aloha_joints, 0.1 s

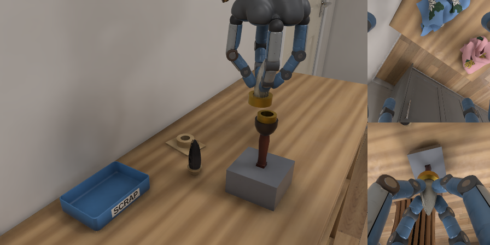R joints 50 103 -100 121 95 -74 -151, 586 -191 249, 2 0 -100, -77 -64 -1, 22, tips 0 -20 179, 20 0 178, 0 21 179, -22 0 178. L joints 69 87 -82 93 -93 98 -66, 675 516 297, 0 0 -100, 0 -100 0, 195, tips 0 110 179, 110 0 179, 0 -110 179, -110 0 179. Torso joints 430. Camera 297 336 461, 61 -64 -46, -73 -68 -2
[1.203, 1.513, -1.436, 1.628, -1.621, 1.707, -1.153, 1.00, 0.000, 0.110, 0.179, 0.110, 0.000, 0.179, 0.000, -0.110, 0.179, -0.110, 0.000, 0.179, 0.870, 1.791, -1.752, 2.105, 1.653, -1.299, -2.632, 0.11, 0.000, -0.020, 0.179, 0.020, 0.000, 0.178, 0.000, 0.021, 0.179, -0.022, 0.000, 0.178, 0.430]

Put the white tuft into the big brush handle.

[1.202, 1.513, -1.436, 1.627, -1.622, 1.707, -1.153, 1.00, 0.000, 0.110, 0.179, 0.110, 0.000, 0.179, 0.000, -0.110, 0.179, -0.110, 0.000, 0.179, 0.880, 1.789, -1.748, 2.144, 1.657, -1.298, -2.649, 0.04, 0.000, -0.010, 0.173, 0.007, 0.000, 0.170, 0.000, 0.005, 0.170, -0.007, 0.000, 0.171, 0.430]
